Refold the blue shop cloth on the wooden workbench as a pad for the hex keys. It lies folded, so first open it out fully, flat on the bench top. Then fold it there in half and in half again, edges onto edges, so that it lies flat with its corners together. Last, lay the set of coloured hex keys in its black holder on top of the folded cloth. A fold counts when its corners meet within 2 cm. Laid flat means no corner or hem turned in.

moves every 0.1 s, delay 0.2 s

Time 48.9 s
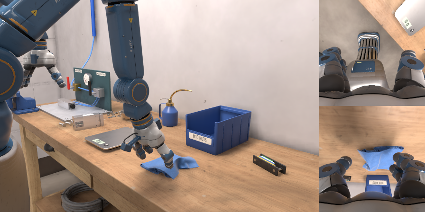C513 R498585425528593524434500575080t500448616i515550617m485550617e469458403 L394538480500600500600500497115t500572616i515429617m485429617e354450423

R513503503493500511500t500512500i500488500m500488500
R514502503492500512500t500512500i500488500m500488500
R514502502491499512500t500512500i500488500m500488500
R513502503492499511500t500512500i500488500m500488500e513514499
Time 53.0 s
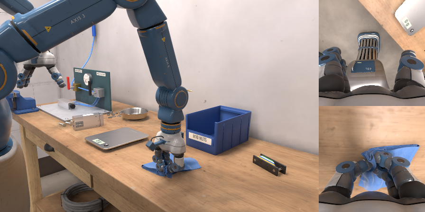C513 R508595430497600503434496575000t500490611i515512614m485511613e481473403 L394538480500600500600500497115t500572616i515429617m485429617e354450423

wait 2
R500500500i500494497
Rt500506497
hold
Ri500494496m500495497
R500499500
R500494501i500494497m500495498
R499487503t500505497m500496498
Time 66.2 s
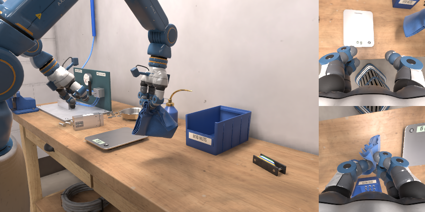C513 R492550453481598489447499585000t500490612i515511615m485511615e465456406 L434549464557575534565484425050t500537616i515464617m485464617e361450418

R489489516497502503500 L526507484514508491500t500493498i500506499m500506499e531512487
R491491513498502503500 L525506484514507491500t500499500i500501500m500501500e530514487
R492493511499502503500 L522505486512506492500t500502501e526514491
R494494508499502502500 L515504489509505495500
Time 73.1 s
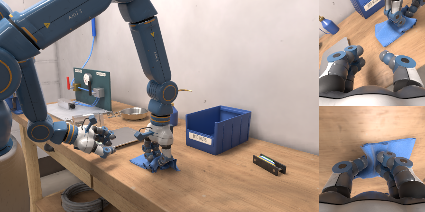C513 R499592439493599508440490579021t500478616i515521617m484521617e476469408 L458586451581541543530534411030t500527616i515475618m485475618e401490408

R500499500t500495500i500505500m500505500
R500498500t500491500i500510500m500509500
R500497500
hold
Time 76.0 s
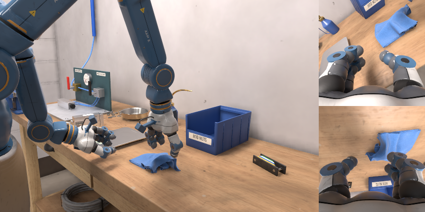C513 R505578430510598517446490584051t500462617i515536618m484536618e471458397 L458586451581541543530534411030t500527616i515475618m485475618e401490408

R504503505502518503500t500503500i500498500m500497500
R505503505501518503500t500502500i500498500m500498500
R505502505501517503500t500509497i500493498m500493498
R505502505501517503500t500502500i500498500m500498500
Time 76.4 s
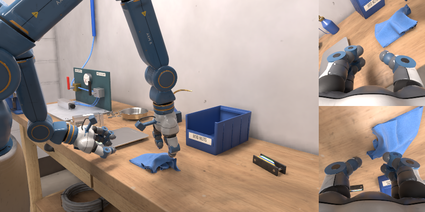C513 R507580432510598517471486595039t500469616i515530617m484530618e471459400 L458586451581541543530534411030t500527616i515475618m485475618e401490408

R504502505501517503500t500503499i500497499m500497499
R504502505502517503500t500507498i500494498m500493498
R505502505502518503500t500500501i501500500m500499500
R505503505501518503500t500497501i500502501m500502501
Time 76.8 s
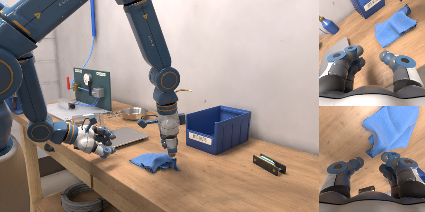C513 R509581435509598517498484599029t500474614i515525616m484526616e471461403 L458586451581541543530534411030t500527616i515475618m485475618e401490408

R505503505501517503500
R505502505501517503500t500497501
R505502505501517503500
R504502505501517503500
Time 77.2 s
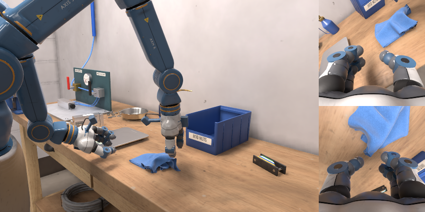C513 R512582437509598516526483595032t500472615i515527617m484527617e471463407 L458586451581541543530534411030t500527616i515475618m485475618e401490408

R504502504501514503500
R502501503501510502500
R501500501501506501500
hold
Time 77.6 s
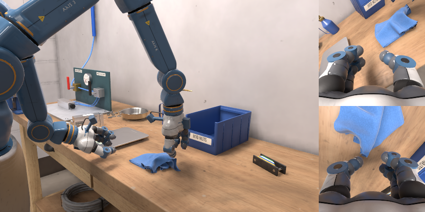C513 R513583439508599515547483587033t500471616i515527617m484527617e471465410 L458586451581541543530534411030t500527616i515475618m485475618e401490408

hold
R500502498498505501500t500499500i500501500m500501500
R499504496497510502500e494504514
R497505496496513502500i500501500e493505516
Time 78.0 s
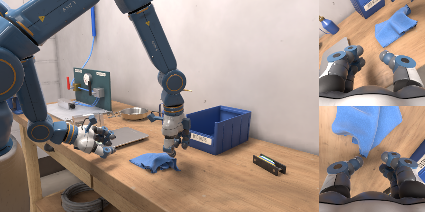C513 R513583439508599514551484584034t500471616i515527617m484527617e471465411 L458586451581541543530534411030t500527616i515475618m485475618e401490408

R497505495495515503500t500499500e494506516
R498505495495515504500e495507516
R498506495496514503500
R498508497497511502500
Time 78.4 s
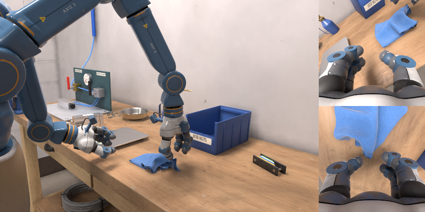C513 R512586437505600506569492572035t500470616i515528617m484528617e468468418 L458586451581541543530534411030t500527616i515475618m485475618e401490408

R498510498498507502500
R499511499
R500512500
R499513500
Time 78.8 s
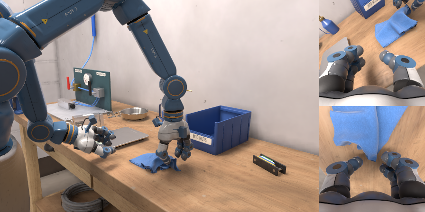C513 R512590436503600502577496564036t500470616i515528617m484528617e469471422 L458586451581541543530534411030t500527616i515475618m485475618e401490408

R499511500
R500506500
hold
hold
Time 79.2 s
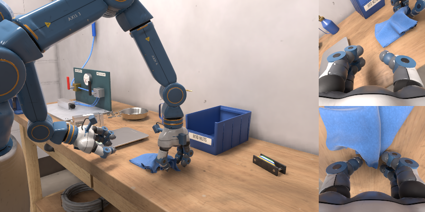C513 R512595436503600502577496564036t500470616i515528617m484528617e471475423 L458586451581541543530534411030t500527616i515475618m485475618e401490408

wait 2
Rt500503500i500498500m500497500
R501499501t500503499m500498499
Rt500507497i500495498m500495498
Rt500504500i500496500m500496500
R501500500t500503501i500496501
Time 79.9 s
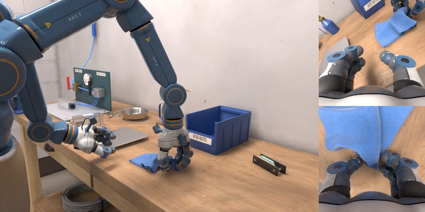C513 R512594436503600502577496564032t500472616i515527617m484526617e471475423 L458586451581541543530534411030t500527616i515475618m485475618e401490408

R501500501t500504501i500495501m500495501
Rt500509500i500490500m500490500
Rt500503499i500497499m500497499
Rt500501500i500498500m500499500
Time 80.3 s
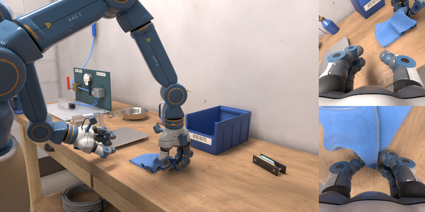C513 R512595437503600502577496564022t500477616i515522618m484522617e471475423 L458586451581541543530534411030t500527616i515475618m485475618e401490408

Rt500504500i500496500m500496500
Rt500505498i500495498m500496498
Rt500501500i500498500m500499500
Rt500501500i500499500m500499500
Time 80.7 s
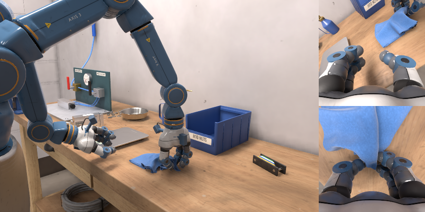C513 R512595437503600502577496564013t500482616i515517618m484518617e471475423 L458586451581541543530534411030t500527616i515475618m485475618e401490408

Rt500505498i500495498m500496499
Rt500511494i500491495m500491495
Rt500512493i500489494m500489494
Rt500508495i500493496m500493496
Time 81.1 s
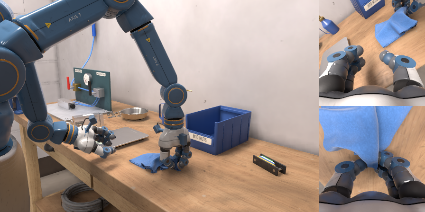C513 R512595437503600502577496564003t500488613i515512615m484513615e471475423 L458586451581541543530534411030t500527616i515475618m485475618e401490408

Rm500496498
Ri500495497m501496498
hold
Rt500505497
Rm500496498
hold
Rm500495497
Ri500494497
hold
R500498500i500495497m501496498
R499492501
R499484502t500504497
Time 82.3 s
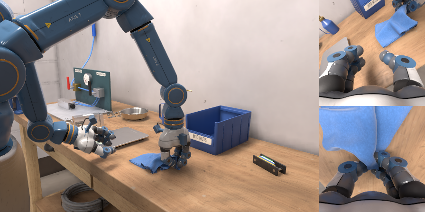C513 R512594437503600502577496564000t500492611i516508614m484508613e471475423 L458586451581541543530534411030t500527616i515475618m485475618e401490408

R498476504t500504498i499496498
R498470505m501497498
R498467506
R498466506
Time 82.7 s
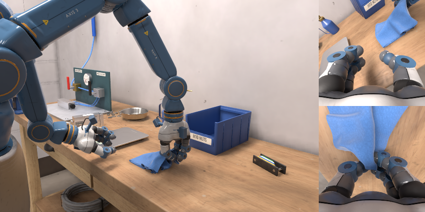C513 R512586438503600503577496564000t500492611i516508614m484508614e466468421 L458586451581541543530534411030t500527616i515475618m485475618e401490408

R498467506
R498470506
R499477504
R500484502
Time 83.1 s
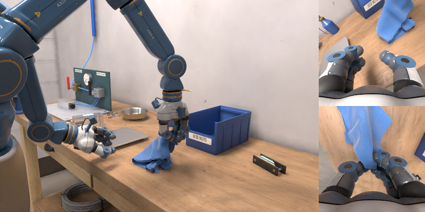C513 R511571441503600503577496564000t500492612i516508614m484508614e460460418 L458586451581541543530534411030t500527616i515475618m485475618e401490408

R500492501
hold
hold
hold
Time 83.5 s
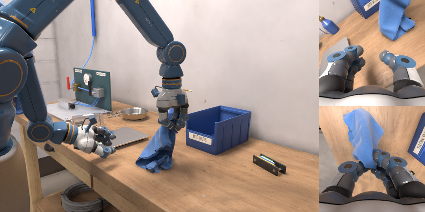C513 R511566442503600502577496564000t500492612i516508614m484508614e458458417 L458586451581541543530534411030t500527616i515475618m485475618e401490408

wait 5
R499498500
R499492500
R498485500
R497476500
R496468499e486485489
